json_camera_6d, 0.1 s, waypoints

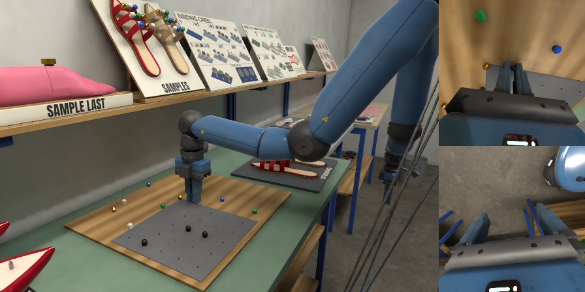R 747 225 1341, 0 96 28, -53 24 -81, 94. L -76 153 895, 1 96 28, 87 13 -48, 12. Base. Camera 1243, 0 -96 -28
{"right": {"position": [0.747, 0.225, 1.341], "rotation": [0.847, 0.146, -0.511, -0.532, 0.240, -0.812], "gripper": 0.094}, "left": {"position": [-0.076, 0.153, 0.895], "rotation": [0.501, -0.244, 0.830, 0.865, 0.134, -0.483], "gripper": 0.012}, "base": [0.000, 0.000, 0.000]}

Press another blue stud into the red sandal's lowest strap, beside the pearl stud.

{"right": {"position": [0.747, 0.225, 1.342], "rotation": [0.847, 0.146, -0.511, -0.532, 0.240, -0.812], "gripper": 0.094}, "left": {"position": [-0.051, 0.122, 0.912], "rotation": [0.501, -0.244, 0.830, 0.865, 0.134, -0.483], "gripper": 0.000}, "base": [-0.001, 0.000, 0.000]}
